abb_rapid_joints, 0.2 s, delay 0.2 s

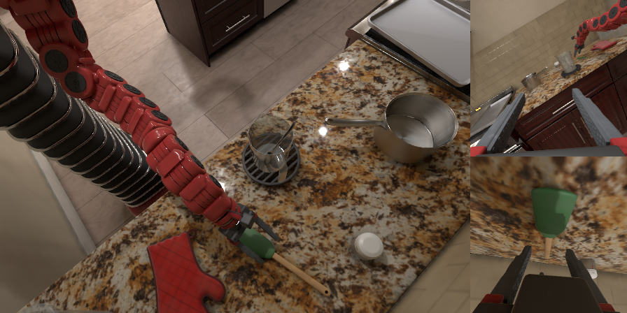R joints 122 14 -24 13 -19 -20 159, 155 -867 964, 17 -69 -71, 97 23 0, 58. L joints 39 18 -22 7 -118 34 -115, 590 -87 1125, -20 -98 -7, -89 21 -41, 80. Torso joints 783. Camera 101 -927 1680, 20 39 -90, 76 -65 -11
T_ROB_R: MoveAbsJ [121.9,13.9,-23.5,13.4,-18.7,-20.4,158.9], vmax, fine, tool0;
T_ROB_R: g_MoveTo 58.0;
T_ROB_L: MoveAbsJ [39.2,17.8,-21.7,7.2,-118.3,34.5,-115.1], vmax, fine, tool0;
T_ROB_L: g_MoveTo 80.0;
Set_torso [782.8];

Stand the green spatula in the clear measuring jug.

T_ROB_R: MoveAbsJ [122.3,11.8,-22.9,14.2,-17.3,-19.7,153.1], vmax, fine, tool0;
T_ROB_R: g_MoveTo 72.4;
